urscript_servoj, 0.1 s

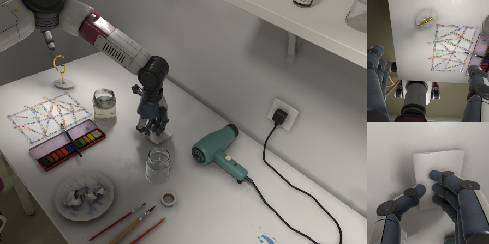R joints 135 -11 -56 83 -111 63 117, 669 -437 763, 4 2 -100, 100 2 4, 9, tips 0 -13 145, 23 11 147, 0 14 148, -23 13 147. L joints 147 7 84 94 120 86 -6, 527 -57 972, 0 0 -100, 0 -100 0, 126, tips 0 76 145, 23 -74 147, 0 -74 147, -23 -74 147. Torso joints 68. Camera 174 -947 1481, 58 45 -68, 69 -71 13
servoj([2.3494, -0.1853, -0.9724, 1.4422, -1.9330, 1.1013, 2.0370]) # right
rq_move(236) # right
set_thumb([0.000, -0.013, 0.145]) # right
set_index([0.023, 0.011, 0.147]) # right
set_middle([0.000, 0.014, 0.148]) # right
set_ring([-0.023, 0.013, 0.147]) # right
servoj([2.5695, 0.1290, 1.4591, 1.6377, 2.0861, 1.5038, -0.1087]) # left
rq_move(0) # left
set_thumb([0.000, 0.076, 0.145]) # left
set_index([0.023, -0.074, 0.147]) # left
set_middle([0.000, -0.074, 0.147]) # left
set_ring([-0.023, -0.074, 0.147]) # left
set_torso([0.068])

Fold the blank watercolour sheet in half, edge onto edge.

servoj([2.4014, -0.1841, -0.9105, 1.5502, -1.8414, 0.9904, 1.9146]) # right
rq_move(235) # right
set_thumb([0.000, -0.014, 0.145]) # right
set_index([0.023, 0.022, 0.150]) # right
set_middle([0.000, 0.014, 0.147]) # right
set_ring([-0.023, 0.015, 0.147]) # right
servoj([2.5743, 0.1273, 1.4614, 1.6340, 2.0864, 1.5069, -0.1092]) # left
set_torso([0.067])
